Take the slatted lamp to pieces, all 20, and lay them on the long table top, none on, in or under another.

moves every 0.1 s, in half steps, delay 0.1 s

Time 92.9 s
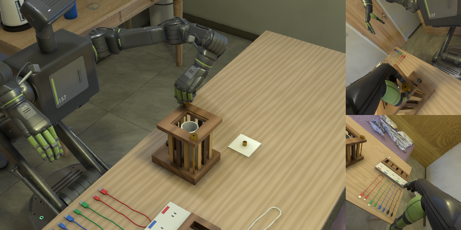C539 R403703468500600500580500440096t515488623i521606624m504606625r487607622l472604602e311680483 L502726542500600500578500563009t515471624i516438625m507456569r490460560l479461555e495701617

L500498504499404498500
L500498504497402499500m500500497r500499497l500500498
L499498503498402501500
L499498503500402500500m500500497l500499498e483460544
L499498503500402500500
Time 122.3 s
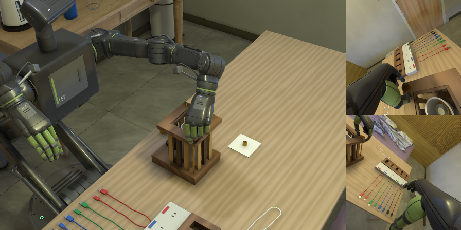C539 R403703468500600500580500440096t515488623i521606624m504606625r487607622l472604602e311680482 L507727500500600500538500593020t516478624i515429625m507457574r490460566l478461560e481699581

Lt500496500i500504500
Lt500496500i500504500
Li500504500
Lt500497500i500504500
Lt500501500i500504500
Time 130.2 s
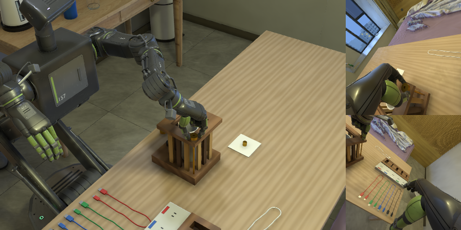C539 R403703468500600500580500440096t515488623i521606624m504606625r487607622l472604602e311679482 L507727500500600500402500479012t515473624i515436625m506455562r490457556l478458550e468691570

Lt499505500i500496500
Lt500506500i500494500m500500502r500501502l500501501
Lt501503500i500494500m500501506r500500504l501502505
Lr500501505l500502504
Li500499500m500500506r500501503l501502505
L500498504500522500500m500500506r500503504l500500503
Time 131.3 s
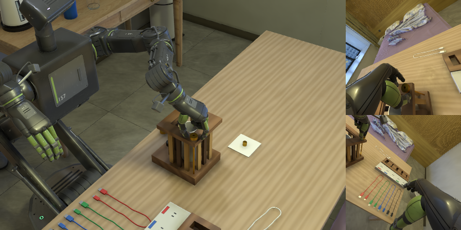C539 R403703468500600500580500440096t515488623i521606624m504606625r487607622l472604602e311679482 L507727500500600501405500532020t515478624i515428625m506456574r490460565l478461558e480690584

L498498501498606501500e538532551
L501498502498604501500r500500501
L501496502498600501500
L502500504499596503500
L499498503498590501500
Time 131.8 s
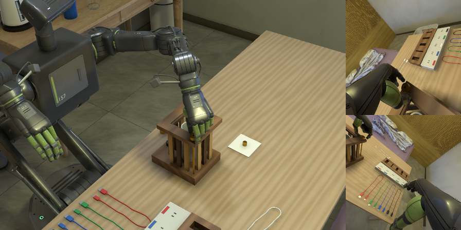C539 R403703468500600500580500440096t515488623i521606624m504606625r487607622l472604602e311679482 L507727500500600501473499596020t515478624i515429625m507456574r490460566l478461559e489699595

L499498503498578501500
L499498503500564500500
L499500503499540498500
L499498503499516498500
hold
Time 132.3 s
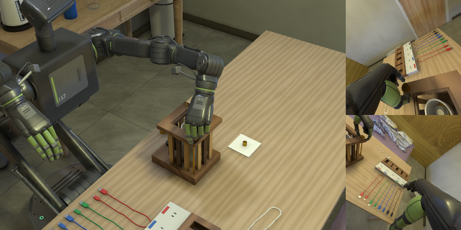C539 R403703468500600500580500440096t515488623i521606624m504606625r487607622l472604602e311679482 L506727500500600500536500593020t515478624i515429625m507456574r490460566l478461559e482701583

Lt500497500i500504500
hold
Lt500497500i500504500
Lt500497500i500504500
Li500504500
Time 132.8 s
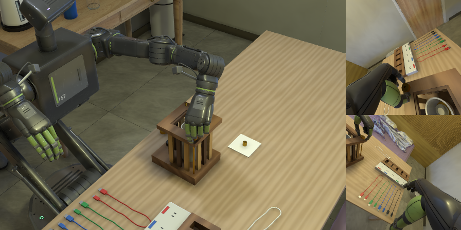C539 R403703468500600500580500440096t515488623i521606624m504606625r487607622l472604602e311679482 L507727500500600500538500593016t515475624i515432625m507456574r490460566l478461559e482701582

Lt500497500i500504500
Lt500503500i500504500
Li500504500
Lt500496500i500504499r500500499
Lt501489498i502510497m500500497r500500497l501500498
Lt501484496i502514495
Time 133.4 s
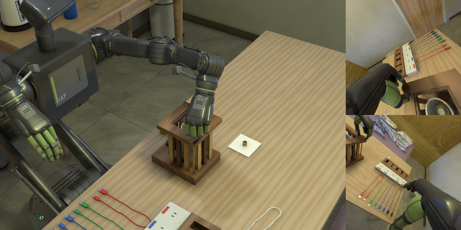C539 R403703468500600500580500440096t515488623i521606624m504606625r487607622l472604602e311679482 L507727500500600500538500593013t515475624i515437626m507456574r490460566l478461559e482701582

Li502514495m500500497r500500497l501499497
L500496504500498500500t501486496i502515495m500500497r500500497
L500496504500476500500m500500497r500500497l500500498
L500496504500452500500m500500497r500500497l500500498e535506555
L500496504500432500500m500500497r500500497l500500498
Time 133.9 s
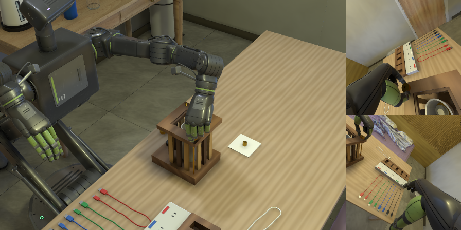C539 R403703468500600500580500440096t515488623i521606624m504606625r487607622l472604602e311679482 L507727500500600501531499595010t515472624i515438625m507456569r490460561l479460556e484701584

L500496504500416500500
L500496504498408501500m500500497r500499498l500499498
L499498503498404501500e498462516
L499498503500404500500m500500497r500499498l500499498
L499498503502398499500
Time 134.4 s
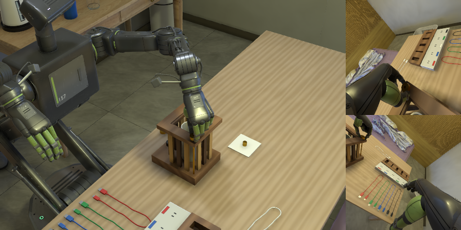C539 R403703468500600500580500440096t515488623i521606624m504606625r487607622l472604602e311679482 L507727500499600500457500590009t514471624i515438625m507456565r490459558l479459553e489697596

L499498503502394499500
L499498503501390497500t503486497m500499499r499498499e444472426
L498496501501392497500
L498496501500406500500
L498498501500424500500t503489497i502511497
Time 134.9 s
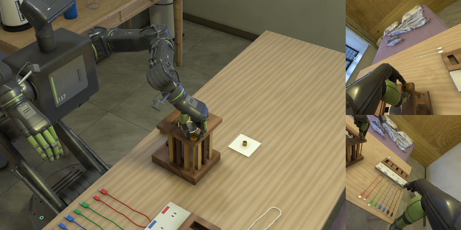C539 R403703468500600500580500440096t515488623i521606624m504606625r487607622l472604602e311679482 L507727500500600500401500515010t514472624i515438625m507455563r490458556l478459551e477689581

L497498503502456499500t501496499i500504499
Lt501501500i500499500r500501500
Lt501503500i500497500
Lt501505500i500496500
Lt501506500i500492500m500499503r500501504l500501501
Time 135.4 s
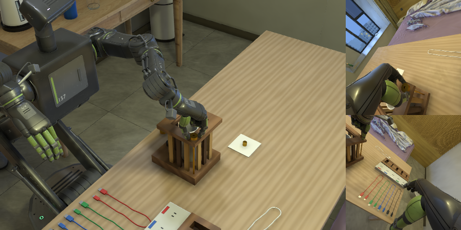C539 R403703468500600500580500440096t515488623i521606624m504606625r487607622l472604602e311679482 L507727500500600500402500479013t514474624i515436625m507455563r490458556l478459551e468691570

Lt501503500i500494500m500502507l501502506
Lm500502507r500501507
L501498502500504500500m499501507l500501502
L501498502500530500500m499500505r500500504l500500502
L499498503498560501500r500500502e554486562
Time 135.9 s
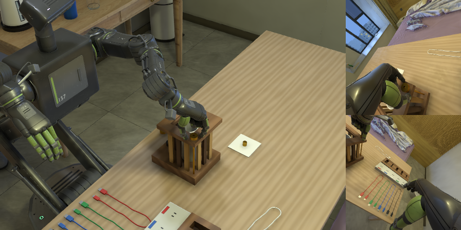C539 R403703468500600500580500440096t515488623i521606624m504606625r487607622l472604602e311679482 L507727500500600501402500481020t515478624i515429625m507457570r490460563l479461557e468691570

L500496504498584501500m500500502r500500502
L500498504500600500500l500500502
L499498503500608500500e559516580
L499498503498608501500
L499496503498604501500
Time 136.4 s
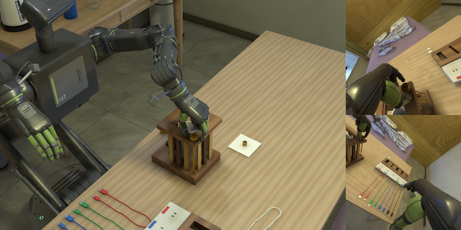C539 R403703468500600500580500440096t515488623i521606624m504606625r487607622l472604602e311679482 L507727500500600501417500555020t515478624i515428625m506457574r490460566l478461559e484691590

L501500502498600501500
L501498502499596503500
L502498504499592503500
L499498503498588501500
L499498503499576498500
